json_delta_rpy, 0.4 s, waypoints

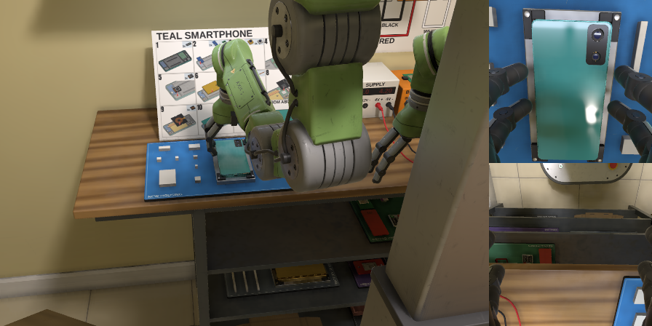R 238 -81 139, 0 0 -100, 0 100 0, 126, tips 18 -74 147, 18 74 147, -18 74 147, -18 -74 147. L 524 244 52, 16 -1 -99, -3 -100 0, 74, tips 18 46 147, 18 -45 147, -18 -45 147, -18 45 147. Camera -478 405 691, 81 -16 -56, -18 -98 2

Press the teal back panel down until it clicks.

{"right": {"position": {"x": -0.1, "y": 0.0, "z": 0.0}, "rotation": {"roll": 0.0, "pitch": -0.1, "yaw": 0.0}}, "left": {"position": {"x": -0.3, "y": 0.5, "z": 3.9}, "rotation": {"roll": 0.0, "pitch": 0.1, "yaw": 0.0}, "thumb": {"thumb_x": 0.0, "thumb_y": 0.2, "thumb_z": 0.0}, "index": {"index_x": 0.0, "index_y": -0.4, "index_z": 0.0}, "middle": {"middle_x": 0.0, "middle_y": -0.2, "middle_z": 0.1}, "ring": {"ring_x": 0.0, "ring_y": 0.3, "ring_z": 0.0}}}
